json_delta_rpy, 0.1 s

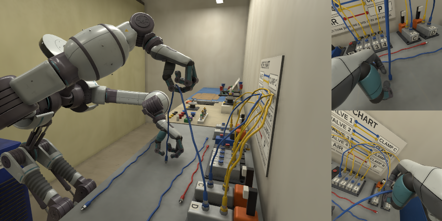R 863 -219 338, 13 -1 -99, 99 -9 13, 0, tips 23 50 134, 28 65 136, 9 56 79. L 771 -81 25, -5 -32 -95, -100 -4 7, 13, tips 24 -34 133, 26 -82 135, 9 -54 93. Base. Camera 1027 -892 433, -30 93 -22, 95 32 1

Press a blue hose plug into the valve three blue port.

{"right": {"position": {"x": -0.4, "y": -0.5, "z": 0.1}}, "left": {"position": {"x": -0.5, "y": -4.1, "z": -2.3}}}
